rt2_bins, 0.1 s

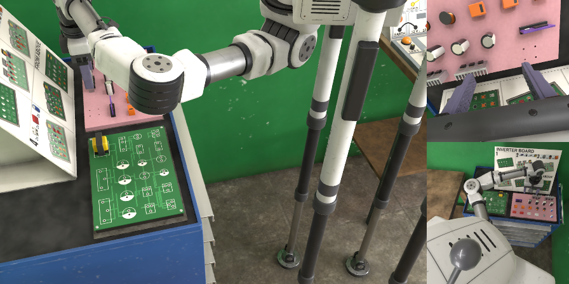R 725 -7 1046, 0 1 -100, -32 95 1, 71. Base. Camera 308 914 1732, 8 -71 -70, -100 -10 -2

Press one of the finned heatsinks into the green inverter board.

0 131 121 128 128 128 128 90 128 128 128
